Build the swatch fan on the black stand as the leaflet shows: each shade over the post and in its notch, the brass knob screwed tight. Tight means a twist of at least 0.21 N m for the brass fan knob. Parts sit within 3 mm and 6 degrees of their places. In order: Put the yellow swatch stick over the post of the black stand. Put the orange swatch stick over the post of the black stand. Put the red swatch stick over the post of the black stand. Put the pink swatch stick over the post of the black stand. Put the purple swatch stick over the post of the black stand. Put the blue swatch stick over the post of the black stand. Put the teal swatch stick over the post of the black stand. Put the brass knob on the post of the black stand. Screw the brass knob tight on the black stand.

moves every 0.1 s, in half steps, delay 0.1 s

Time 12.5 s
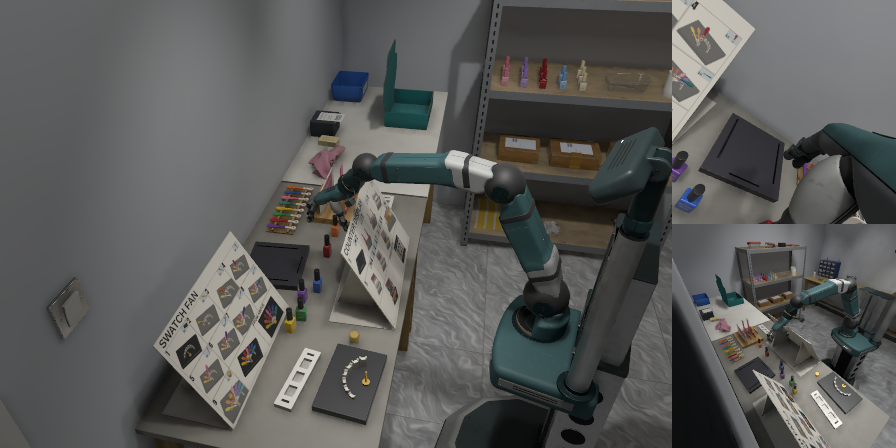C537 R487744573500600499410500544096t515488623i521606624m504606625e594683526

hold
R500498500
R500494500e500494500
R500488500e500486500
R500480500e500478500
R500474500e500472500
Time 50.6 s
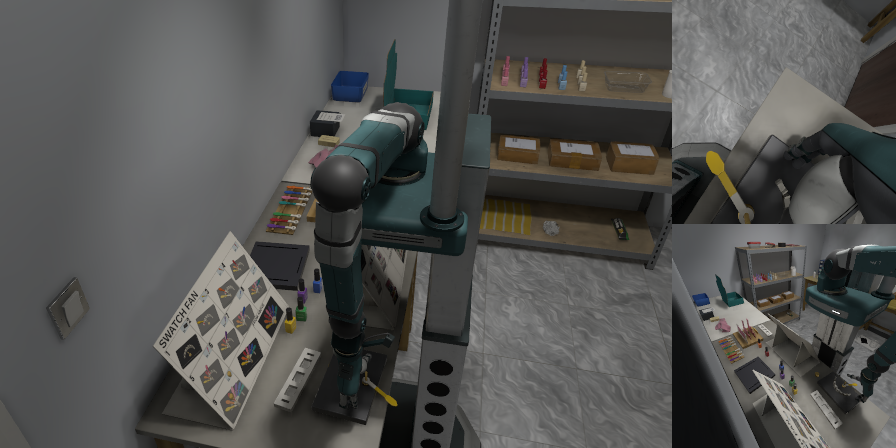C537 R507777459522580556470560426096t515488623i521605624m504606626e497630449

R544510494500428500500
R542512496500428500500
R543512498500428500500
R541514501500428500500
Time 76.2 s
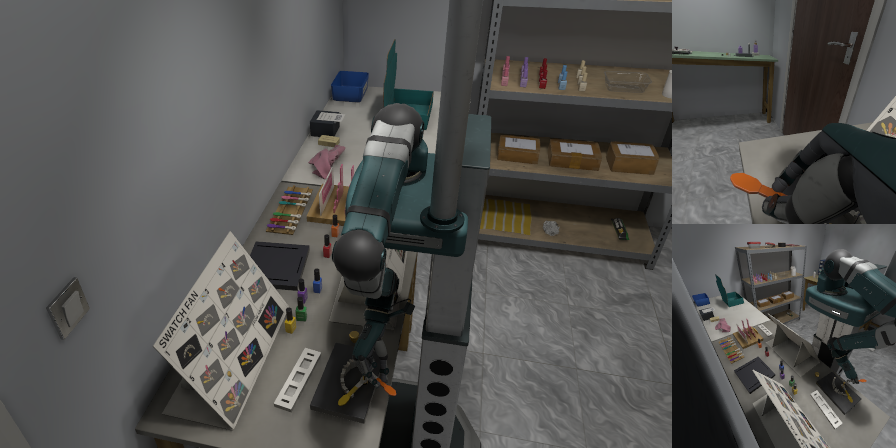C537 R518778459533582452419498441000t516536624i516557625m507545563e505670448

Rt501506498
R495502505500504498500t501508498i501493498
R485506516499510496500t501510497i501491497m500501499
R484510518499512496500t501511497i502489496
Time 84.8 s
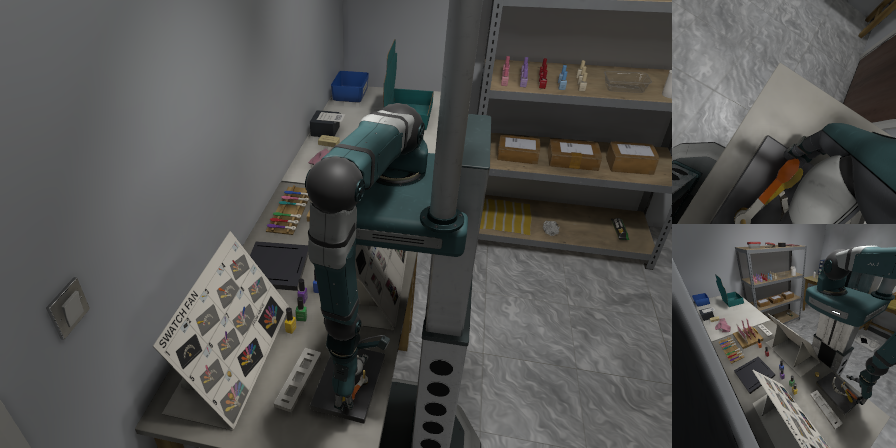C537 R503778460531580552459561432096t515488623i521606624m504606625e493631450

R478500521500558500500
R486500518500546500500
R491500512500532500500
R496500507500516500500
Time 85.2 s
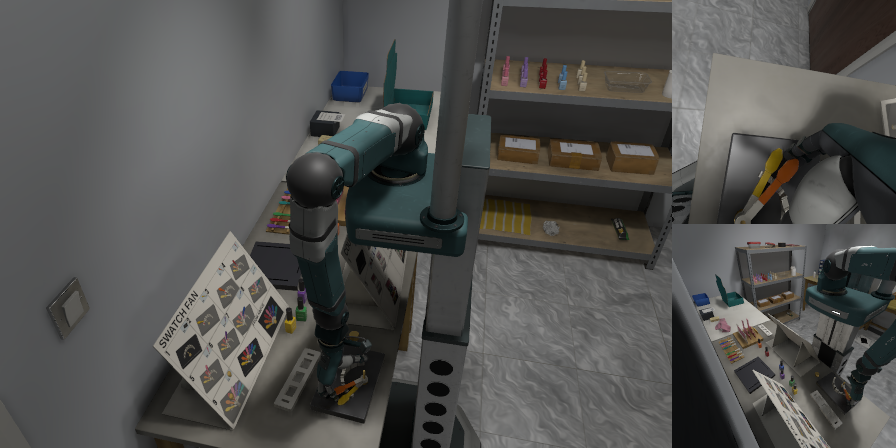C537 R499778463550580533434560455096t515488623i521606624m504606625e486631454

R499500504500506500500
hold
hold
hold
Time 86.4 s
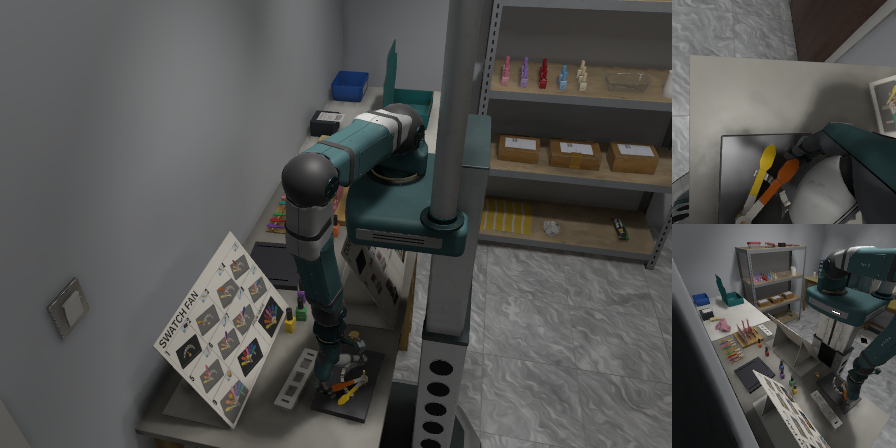C537 R498779464553580528429560463096t515488623i521606624m504606625e484632456

R498510499
R495510497
R493506497
R489502496
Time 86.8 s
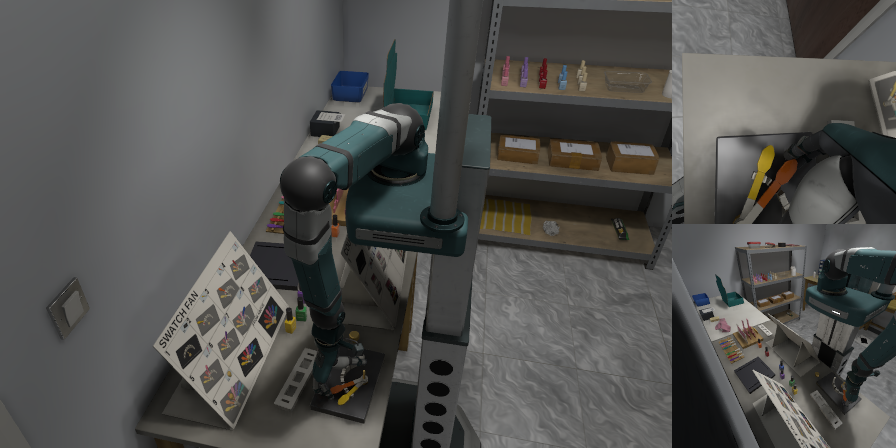C537 R497781464554580527429560464096t515488623i521606624m504606625e483634456

R482498492
R477496489
R479488489
R484476491
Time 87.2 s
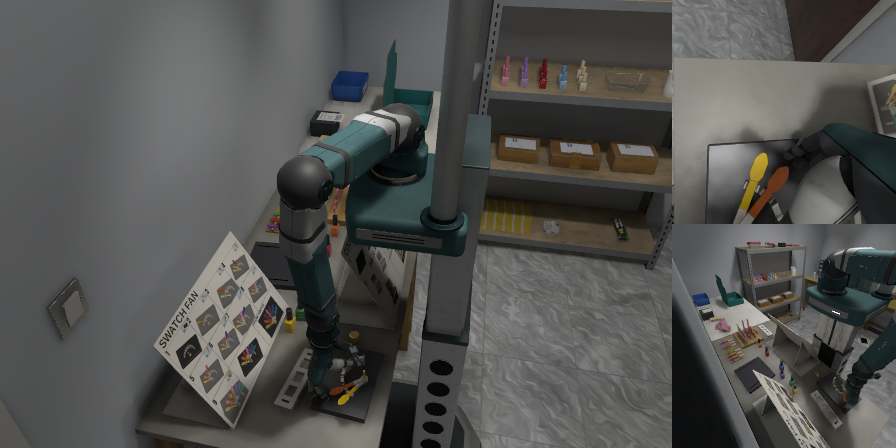C537 R494781462554580527429560464096t515488623i521606624m504606625e481634457

R498460499
R508450506
R507464504
hold
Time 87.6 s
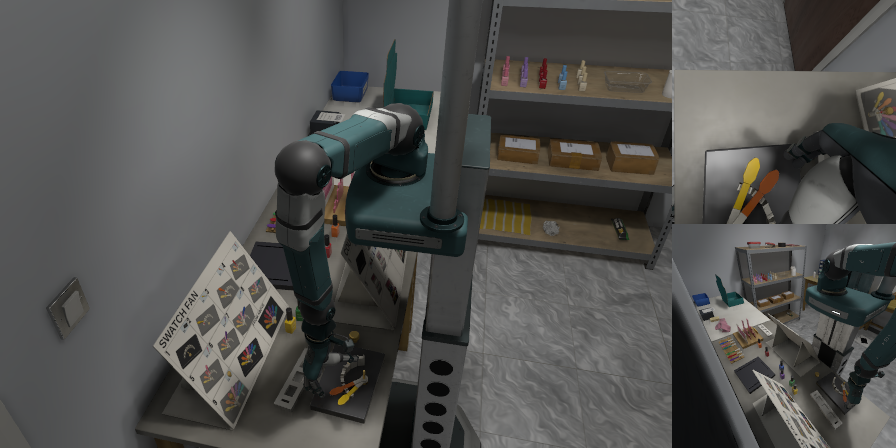C537 R492774462554580527428560464096t515488623i521606624m504606625e481626459

hold
R500500500
hold
hold
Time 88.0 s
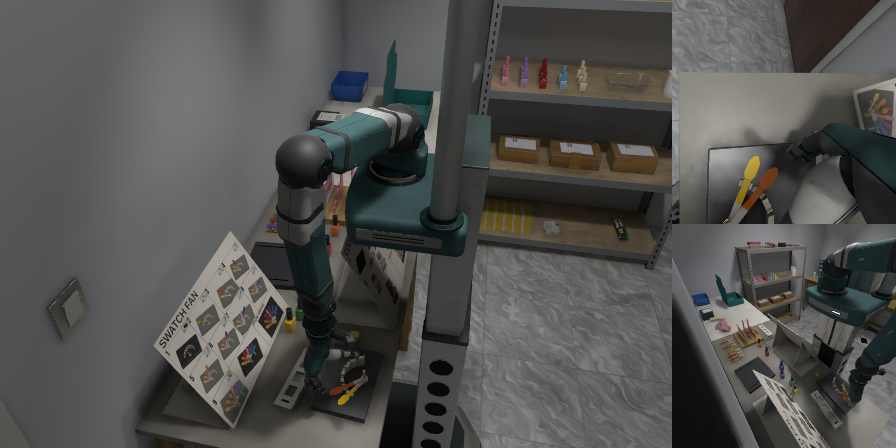C537 R493772462554580527429560464096t515488623i521606624m504606625e482624459

hold
hold
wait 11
Ri499500500m500493500
Ri497500500m500467495
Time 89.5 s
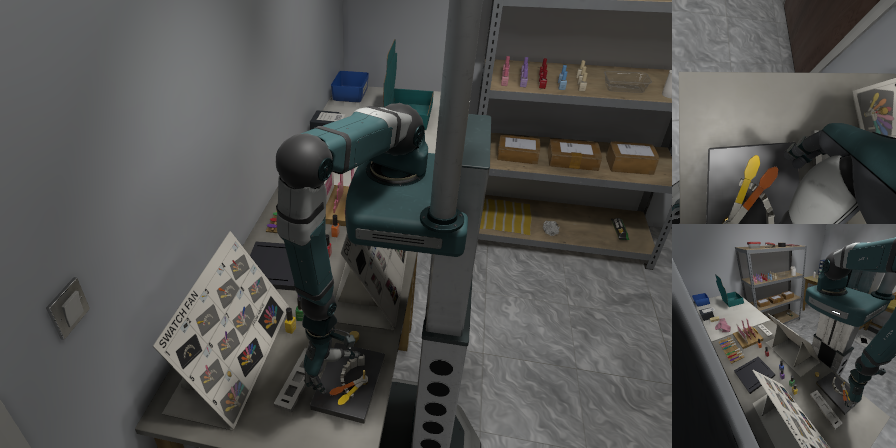C537 R493772462554580527429560464096t515488623i521606624m504606625e482624459

Ri495500500m501445473
Ri495500500m502450457
Rm502473461
Rm501492479
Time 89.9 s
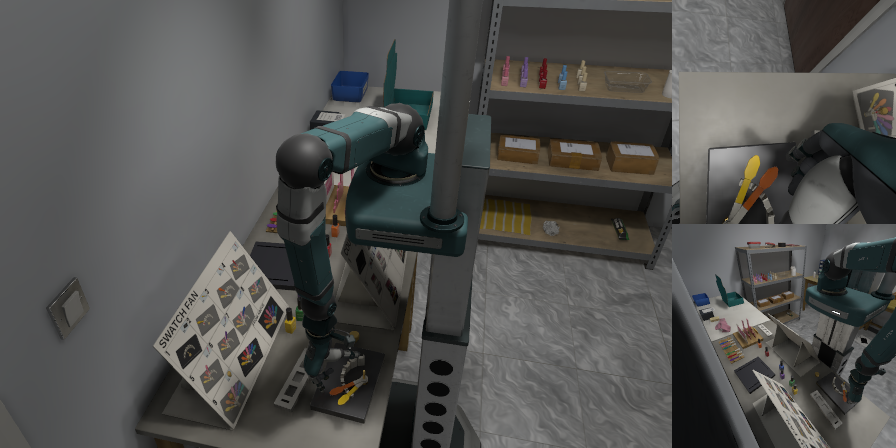C537 R493772462554580527429560464076t515488623i517605624m505552600e482624459

Rm501498492
Rm500499494
hold
hold
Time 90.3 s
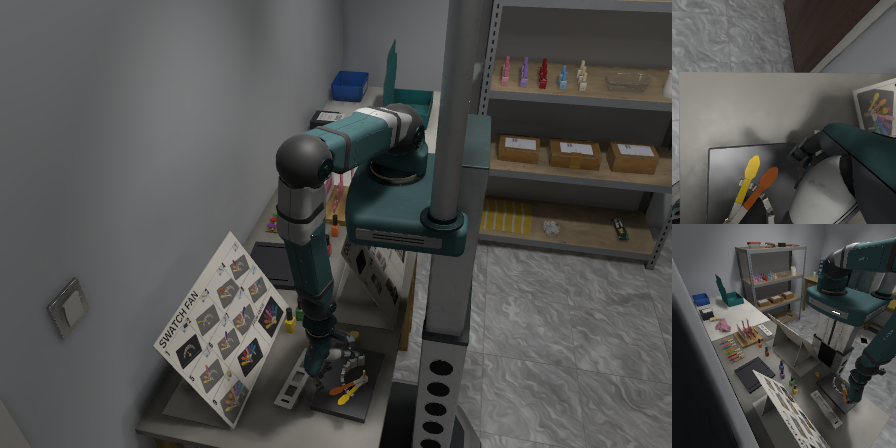C537 R493772462554580527429560464072t515488623i515606624m506544577e482624459

hold
hold
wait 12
R494478518500506500500t500506502i500494502
R486460538498512500500t500517502i500482502
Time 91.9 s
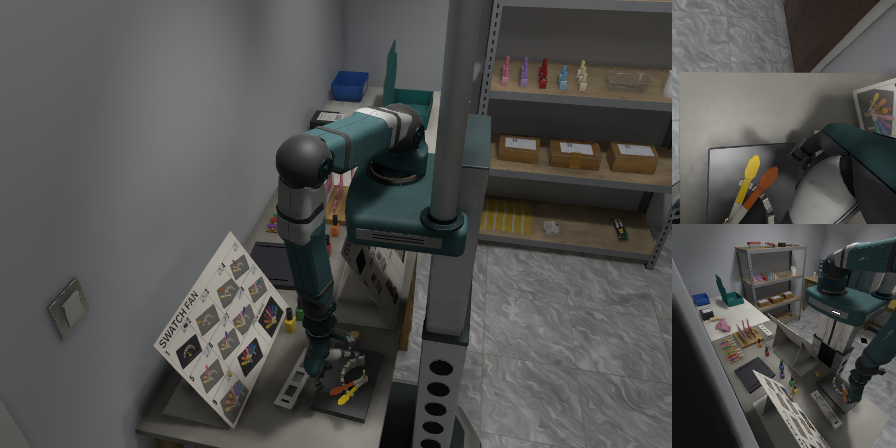C537 R493771462554580527428560464071t515488623i515606624m506543574e482624459

R475468569497522503500t500516501i500484501
R468486594497530503500i500489500
R468496602499534502500t500507499i500490499
R472500599499534502500t500512500i500488500
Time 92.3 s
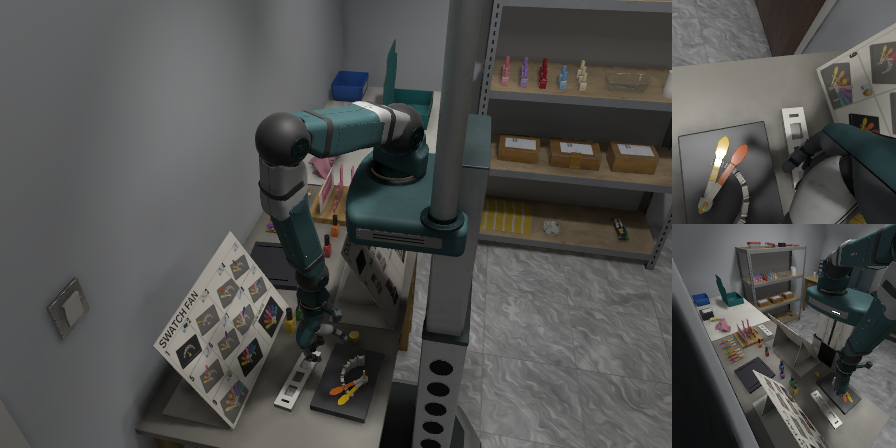C537 R487766478556581515422558477045t515505624i515588625m506543574e472619469

R475498594499534502500t500513500i500488500
R477496587499532502500t500512500i500488500
R479496585499530502500t500509500i500488500
R478496583500530502500t500509500i500495500
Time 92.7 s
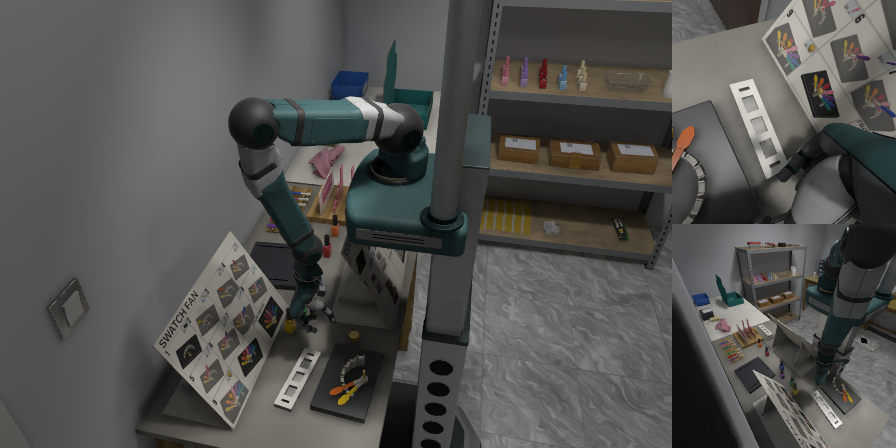C537 R482765496556583500417556497024t515519624i515572625m506543574e457620489

R478496581500530502500t500508500i500495500
R480496581500530502500t500507498i501490498m500500499
R480496581500532502500t500503500i500498500m500501500
R480498581501532504500t501509498i501491498m500500499
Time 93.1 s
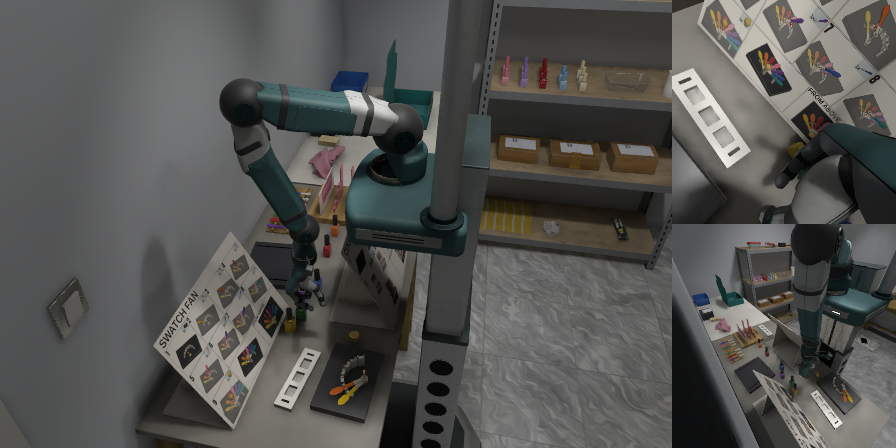C537 R478764513554583487418555516009t515528624i516562625m506543574e449620512

R478500583501530504500t502520494i503483493m500500497
R477500587501532504500t499499501i499503501m500500501
R476502592501534504500t499492502i498510503
R477502596501536504500
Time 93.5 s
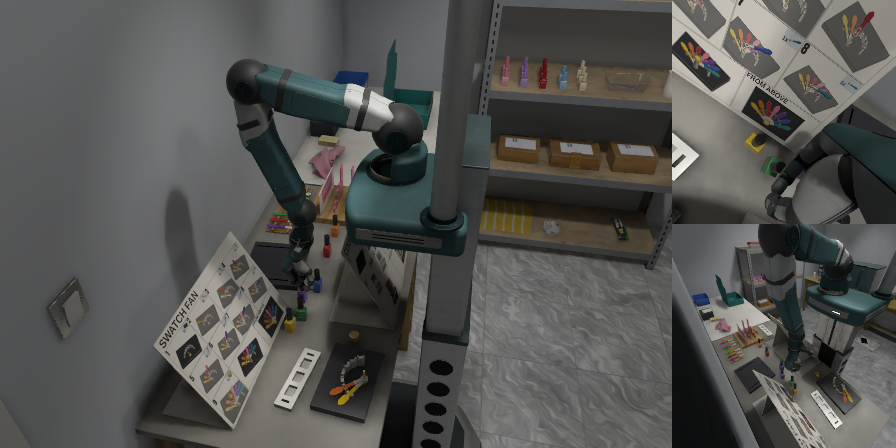C537 R473764530547585475423553536000t516536623i517557624m506543573e449620537

R475502604501538504500
R475504613503540505500
R475506621504544507500
R474506627504546509500
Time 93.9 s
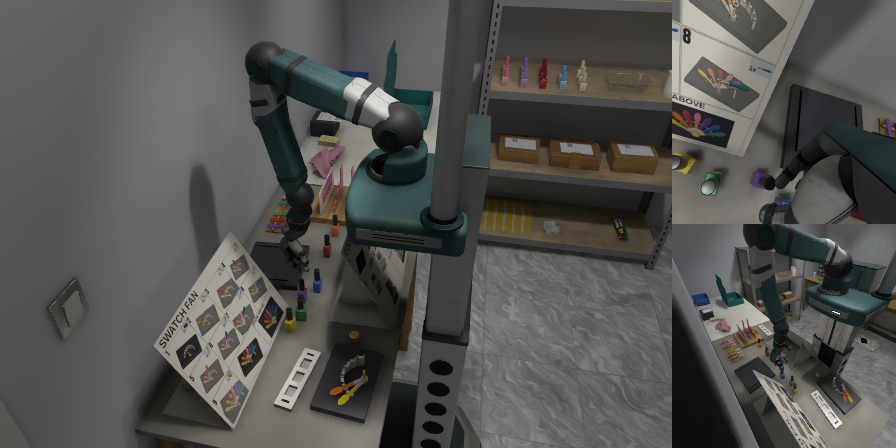C537 R467765552535587464435550557010t515529624i515564626m506544575e456618561

R475506631505546511500
R478508633507546513500
R479508630508546517500
R479510628510546518500
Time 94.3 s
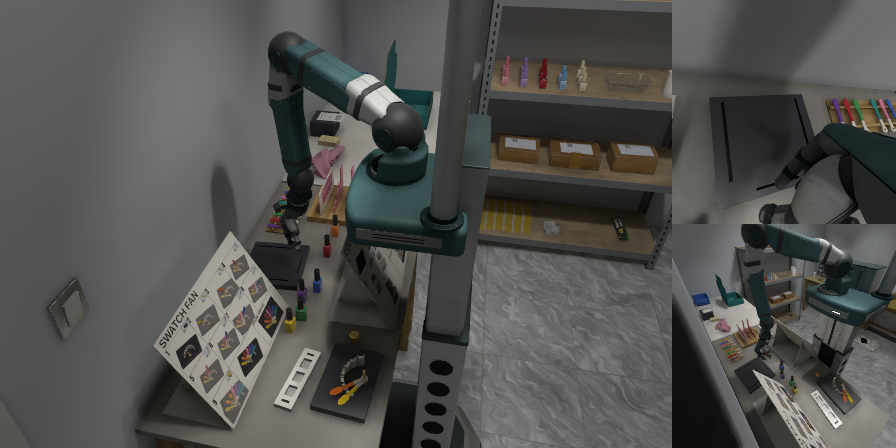C537 R460767579514590458455543578010t515528624i515565626m506544575e467619579

R479514628513546522500
R478518626517546527500
R480518624519546530500
R482520625520546534500
